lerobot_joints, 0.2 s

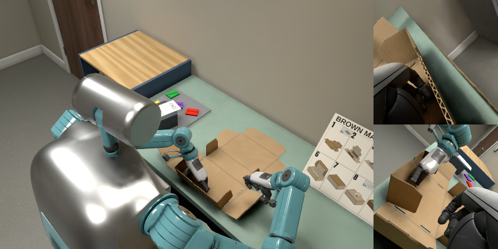R joints 42 37 -29 93 83 -86 -54, 471 -192 100, 1 8 -100, 9 99 8, 26, tips 16 19 106, 16 76 107, 6 44 74. L joints 38 22 -50 97 60 -74 -40, 401 33 -3, 0 4 -100, -2 100 4, 24, tips 15 -20 106, 17 -74 105, 6 -43 73. Torso joints 346. Base. Camera -238 -596 1146, 50 54 -67, 73 -68 0
{"right_j1.pos": 42.5, "right_j2.pos": 36.9, "right_j3.pos": -28.6, "right_j4.pos": 92.8, "right_j5.pos": 83.4, "right_j6.pos": -85.5, "right_j7.pos": -54.0, "right_grip.pos": 27, "right_thumb_x.pos": 16.1, "right_thumb_y.pos": 18.9, "right_thumb_z.pos": 105.9, "right_index_x.pos": 16.4, "right_index_y.pos": 75.9, "right_index_z.pos": 107.3, "right_middle_x.pos": 6.2, "right_middle_y.pos": 43.6, "right_middle_z.pos": 74.0, "left_j1.pos": 37.6, "left_j2.pos": 21.7, "left_j3.pos": -49.9, "left_j4.pos": 97.2, "left_j5.pos": 60.2, "left_j6.pos": -74.2, "left_j7.pos": -39.7, "left_grip.pos": 25, "left_thumb_x.pos": 15.2, "left_thumb_y.pos": -19.7, "left_thumb_z.pos": 105.7, "left_index_x.pos": 16.7, "left_index_y.pos": -74.5, "left_index_z.pos": 104.5, "left_middle_x.pos": 6.1, "left_middle_y.pos": -43.5, "left_middle_z.pos": 73.3, "t1.pos": 346.3, "forward.pos": 0.0, "left.pos": 0.0, "turn_left.pos": 0.0}

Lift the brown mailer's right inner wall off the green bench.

{"right_j1.pos": 47.7, "right_j2.pos": 34.1, "right_j3.pos": -34.6, "right_j4.pos": 94.6, "right_j5.pos": 76.4, "right_j6.pos": -89.1, "right_j7.pos": -46.3, "right_grip.pos": 28, "right_thumb_x.pos": 16.3, "right_thumb_y.pos": 17.8, "right_thumb_z.pos": 106.4, "right_index_x.pos": 16.2, "right_index_y.pos": 75.8, "right_index_z.pos": 107.1, "right_middle_x.pos": 6.2, "right_middle_y.pos": 43.6, "right_middle_z.pos": 73.5, "left_j1.pos": 36.9, "left_j2.pos": 21.6, "left_j3.pos": -50.4, "left_j4.pos": 95.4, "left_j5.pos": 60.0, "left_j6.pos": -73.4, "left_j7.pos": -41.0, "left_grip.pos": 28, "left_thumb_x.pos": 16.2, "left_thumb_y.pos": -19.1, "left_thumb_z.pos": 106.5, "left_index_x.pos": 15.8, "left_index_y.pos": -76.4, "left_index_z.pos": 107.4, "left_middle_x.pos": 6.1, "left_middle_y.pos": -43.5, "left_middle_z.pos": 73.4, "t1.pos": 345.5, "forward.pos": -0.1, "left.pos": 0.0, "turn_left.pos": 0.0}
